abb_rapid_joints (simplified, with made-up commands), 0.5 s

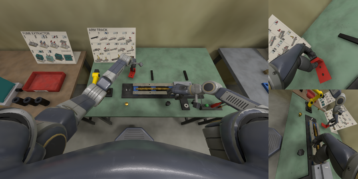R joints 88 76 -121 103 102 -38 -58, 361 -267 134, 0 0 -100, 50 87 0, 32, tips 15 23 125, 24 70 126, 7 70 125, -10 40 66, -21 39 60. L joints -6 48 -34 37 17 -44 13, 663 12 77, 1 0 -100, -95 30 -1, 13, tips 16 -32 125, 24 -59 126, 6 -60 125, -10 -43 56, -22 -42 51. Torso joints 753. Base. Head 0 62. Camera 95 3 745, 47 0 -88, 0 -100 0
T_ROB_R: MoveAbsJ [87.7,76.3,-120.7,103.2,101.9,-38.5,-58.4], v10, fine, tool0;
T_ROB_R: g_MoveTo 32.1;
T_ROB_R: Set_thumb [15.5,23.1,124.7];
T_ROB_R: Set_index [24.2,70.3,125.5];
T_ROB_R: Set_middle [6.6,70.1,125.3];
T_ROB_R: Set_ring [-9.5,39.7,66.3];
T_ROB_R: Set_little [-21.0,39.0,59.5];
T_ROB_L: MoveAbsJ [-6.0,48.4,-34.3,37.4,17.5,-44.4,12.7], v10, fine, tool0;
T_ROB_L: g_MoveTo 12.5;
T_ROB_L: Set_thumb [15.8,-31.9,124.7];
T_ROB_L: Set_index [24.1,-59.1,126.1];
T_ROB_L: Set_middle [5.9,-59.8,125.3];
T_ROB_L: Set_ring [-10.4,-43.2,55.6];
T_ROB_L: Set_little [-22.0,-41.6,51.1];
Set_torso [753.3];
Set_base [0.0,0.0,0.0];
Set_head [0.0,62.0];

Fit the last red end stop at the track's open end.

T_ROB_R: MoveAbsJ [87.9,76.4,-120.8,103.6,101.8,-38.3,-58.2], v10, fine, tool0;
T_ROB_R: g_MoveTo 32.2;
T_ROB_R: Set_thumb [15.6,23.2,124.7];
T_ROB_R: Set_index [24.2,70.4,125.5];
T_ROB_R: Set_middle [6.5,70.0,125.3];
T_ROB_R: Set_ring [-9.6,39.8,66.3];
T_ROB_R: Set_little [-20.8,38.9,59.6];
T_ROB_L: MoveAbsJ [-5.8,48.1,-34.3,38.1,17.3,-44.8,12.8], v10, fine, tool0;
T_ROB_L: g_MoveTo 0.5;
T_ROB_L: Set_thumb [19.2,-54.1,116.6];
T_ROB_L: Set_index [22.0,-46.8,121.9];
T_ROB_L: Set_middle [5.2,-51.0,120.9];
T_ROB_L: Set_ring [-10.7,-43.5,55.4];
T_ROB_L: Set_little [-21.5,-41.6,51.0];
Set_base [0.2,-0.3,0.0];
